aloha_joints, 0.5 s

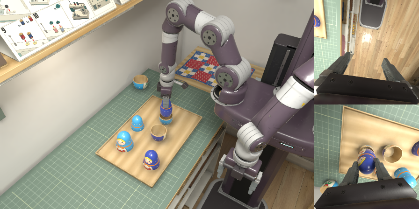R joints 98 34 34 108 -4 4 -28, 20 -488 151, 0 1 -100, 91 42 0, 47. L joints -37 23 16 109 0 32 37, 348 -29 299, 0 0 -100, 0 100 0, 94. Torso joints 881. Base. Camera 862 0 1071, -60 -39 -69, -55 84 0
[-0.643, 0.396, 0.276, 1.910, 0.001, 0.561, 0.642, 1.00, 1.702, 0.595, 0.591, 1.892, -0.074, 0.067, -0.493, 0.50, 0.881, 0.000, 0.000, 0.000]

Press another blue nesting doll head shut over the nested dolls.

[-0.643, 0.396, 0.276, 1.910, 0.001, 0.561, 0.642, 1.00, 1.704, 0.611, 0.586, 1.896, -0.037, 0.049, -0.534, 0.40, 0.881, 0.000, 0.000, 0.000]
